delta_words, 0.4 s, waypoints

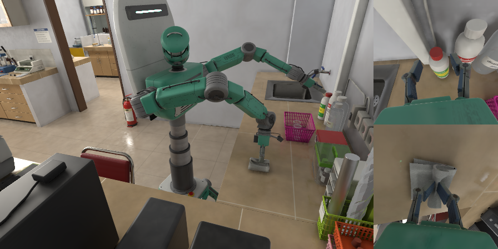R 331 727 931, -12 94 -33, -28 -35 -89, 8. L 852 556 1414, 84 51 -18, -21 0 -98, 62. Base. Camera 766, -3 47 88, 100 7 0

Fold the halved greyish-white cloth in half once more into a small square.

R right 2 down 4 away 9 tipaway 4 tipright 2 open 28 L right 17 down 4 near 5 tipright 1 B500500500
